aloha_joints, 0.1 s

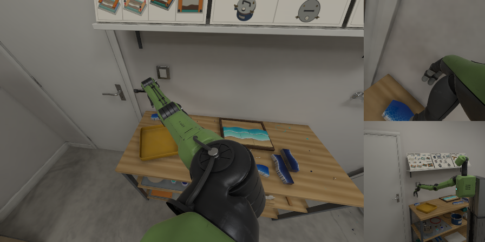R joints 58 32 33 -62 30, 658 -557 1005, 1 1 -100, 61 -79 0, 72, tips 15 3 125, 23 90 126, 7 90 125, -10 40 66. Torso joints 788. Base. Head -57 46. Camera 94 -68 1545, 38 -59 -72, -84 -54 0
[1.007, 0.562, 0.584, -1.076, 0.517, 0.75, 0.015, 0.003, 0.125, 0.023, 0.090, 0.126, 0.007, 0.090, 0.125, -0.010, 0.040, 0.066, 0.788, 0.000, 0.000, 0.000, -1.000, 0.801]

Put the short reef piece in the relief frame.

[1.006, 0.563, 0.595, -1.086, 0.517, 0.75, 0.015, 0.004, 0.124, 0.023, 0.090, 0.126, 0.007, 0.091, 0.125, -0.010, 0.040, 0.066, 0.764, 0.000, 0.000, 0.000, -1.000, 0.801]
